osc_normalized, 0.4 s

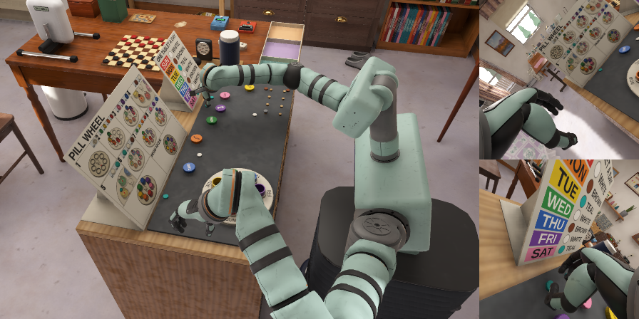R 695 -374 24, -1 -2 -100, 50 -87 2, 12, tips 14 22 90, 14 57 92, 5 37 63. L 510 299 209, 0 0 -100, -100 7 0, 45, tips 13 -11 105, 18 -69 106, 3 -68 105. Camera 325 713 881, 15 -68 -72, -98 -22 1

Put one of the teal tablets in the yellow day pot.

[0.001, -0.001, -0.031, 0.000, 0.000, 0.000, 0.71, 0.000, 0.000, 0.000, 0.000, 0.000, 0.000, 0.000, 0.000, 0.000, 0.000, 0.000, 0.000, 0.000, 0.000, 0.000, -0.13, 0.000, 0.000, 0.000, 0.000, 0.000, 0.000, 0.000, 0.000, 0.000]
